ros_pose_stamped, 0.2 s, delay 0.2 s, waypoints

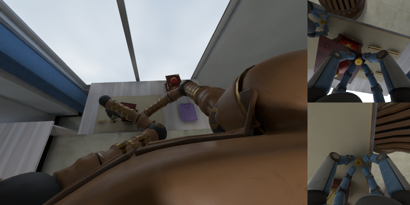R 365 -12 779, 0 0 -100, -44 90 0, 37, tips 0 -28 178, 29 0 179, -1 28 179, -28 1 179. L 506 173 943, 1 -1 -100, -66 75 -1, 36, tips 0 28 179, 28 0 179, 0 -28 178, -28 0 179. Camera 94 -24 1849, 41 -15 -90, -35 -94 0
right_pose: {position: {x: 0.3645, y: -0.0121, z: 0.7790}, orientation: {x: -0.225, y: 0.974, z: 0.000, w: 0.000}}
right_gripper: {position: 0.0372}
right_thumb: {thumb_x: 0.0000, thumb_y: -0.0285, thumb_z: 0.1784}
right_index: {index_x: 0.0290, index_y: 0.0004, index_z: 0.1790}
right_middle: {middle_x: -0.0006, middle_y: 0.0283, middle_z: 0.1786}
right_ring: {ring_x: -0.0284, ring_y: 0.0005, ring_z: 0.1790}
left_pose: {position: {x: 0.5058, y: 0.1725, z: 0.9429}, orientation: {x: -0.353, y: 0.935, z: -0.005, w: 0.004}}
left_gripper: {position: 0.0359}
left_thumb: {thumb_x: 0.0000, thumb_y: 0.0276, thumb_z: 0.1789}
left_index: {index_x: 0.0278, index_y: 0.0000, index_z: 0.1788}
left_middle: {middle_x: -0.0004, middle_y: -0.0279, middle_z: 0.1784}
left_ring: {ring_x: -0.0277, ring_y: 0.0000, ring_z: 0.1788}

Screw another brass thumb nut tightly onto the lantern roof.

right_pose: {position: {x: 0.3644, y: -0.0118, z: 0.7791}, orientation: {x: -0.223, y: 0.975, z: 0.000, w: 0.001}}
right_gripper: {position: 0.0373}
right_thumb: {thumb_x: 0.0000, thumb_y: -0.0281, thumb_z: 0.1784}
right_index: {index_x: 0.0289, index_y: 0.0004, index_z: 0.1790}
right_middle: {middle_x: -0.0006, middle_y: 0.0284, middle_z: 0.1786}
right_ring: {ring_x: -0.0285, ring_y: 0.0005, ring_z: 0.1789}
left_pose: {position: {x: 0.5065, y: 0.1713, z: 0.9428}, orientation: {x: -0.475, y: 0.880, z: -0.003, w: 0.003}}
left_gripper: {position: 0.0356}
left_thumb: {thumb_x: 0.0000, thumb_y: 0.0268, thumb_z: 0.1788}
left_index: {index_x: 0.0279, index_y: 0.0000, index_z: 0.1787}
left_middle: {middle_x: 0.0010, middle_y: -0.0271, middle_z: 0.1785}
left_ring: {ring_x: -0.0278, ring_y: 0.0000, ring_z: 0.1788}
